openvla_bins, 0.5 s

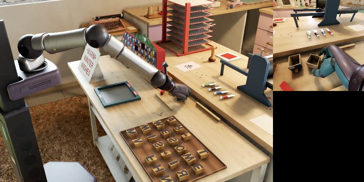R 239 23 1497, 11 44 89, 99 5 -15, 37, tips 15 11 125, 15 83 125, 6 44 75, -10 40 66, -21 39 59. Base. Camera 788, -3 -87 -49

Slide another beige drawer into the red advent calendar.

128 128 129 128 128 128 81 128 132 128 128 124 128 128 128 128 128 128 128 128 128 128 128 128 128
